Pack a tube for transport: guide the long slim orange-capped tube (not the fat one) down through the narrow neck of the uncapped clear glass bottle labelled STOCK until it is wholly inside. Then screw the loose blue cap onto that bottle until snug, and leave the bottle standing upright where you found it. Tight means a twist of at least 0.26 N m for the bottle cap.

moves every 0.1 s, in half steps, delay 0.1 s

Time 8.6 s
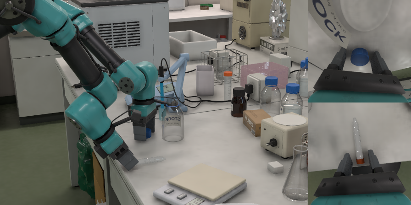C518 R480645558556581518530500405044 L488648614500600500464500407066

hold
R500498500500500500460 L500500500500500500460
R500500500500500500460 L500500500500500500460
R500500500500500500460 L500500500500500500460
L500500500500500500460
L500500500500500500460
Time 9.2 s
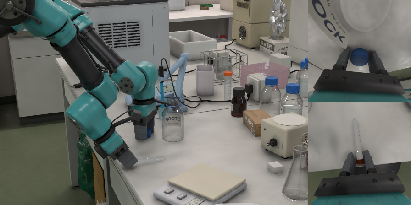C518 R480645558556581518530500405021 L488648614500600500464500407048

L500500500500500500490
L500500500500500500490
L500500500500500500490
R500494500 L500492500
R500480500 L500480500
R500462504496494498500 L499462510500496500500
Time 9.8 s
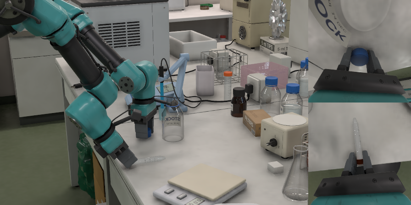C518 R480644558556581518530500405019 L488646614500600500464500407041

R501444512488486495500 L497446526500490502500
R505436524475470489500 L491438548500482502500
R510440537461452482500 L488440571500472502500
R513444547449440479500 L485446587500464502500
R513446551441436477500 L485448593500462502500
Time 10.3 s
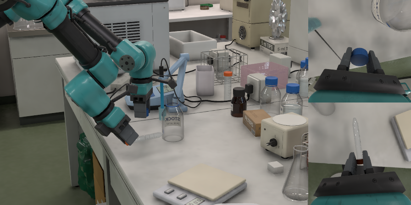C518 R482629564560579515554474420019 L486632626499600500481500402041

R513446553439434477500 L485448593500462502500
R513446555437434479500 L485448595502460502500
R513446555435436478500 L485446595502460500500
R513446553435438480500 L485448593500460498500
R513444555433440482500 L485448593500460498500
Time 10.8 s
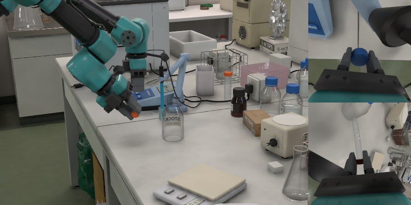C518 R485614578568573509573433491019 L482617652498600500518500402041

R513444555431440482500 L487450589500462498500
R513446555431442484500 L488458575500470500500
R513448555433446486500 L491472552500478500500
R511446555431446488500 L496484530502488500500
R511444555430448490500 L499494510502496500500
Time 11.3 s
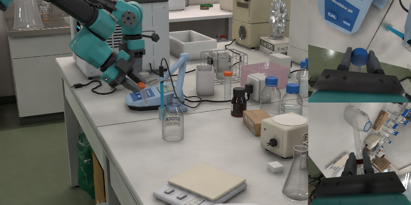C518 R489599593575566502548444568019 L479607671500600500545500411041

R513446555430450492500 L500500502
R513450553432452494500
R510458543444460495500
R506468530460472496500
R503484516478486499500
